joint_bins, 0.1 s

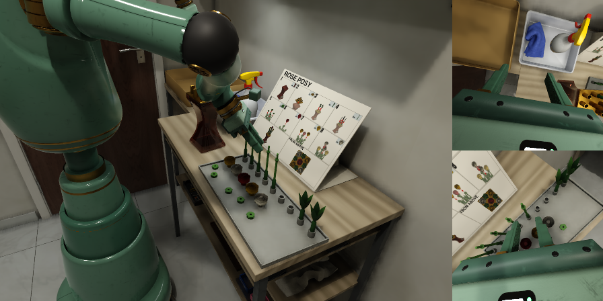R joints 83 60 -119 118 56 -92 148, 432 -369 980, 47 -41 -78, -64 -76 1, 30. L joints 84 48 -75 94 101 -98 68, 566 261 1162, 38 -4 -93, -12 -99 0, 70. Torso joints 458. Base. Camera -7 -906 1393, 45 72 -53, 85 -52 1

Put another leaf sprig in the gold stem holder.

129 130 126 117 132 134 129 69 129 128 128 128 129 127 128 163 127 128 128 128
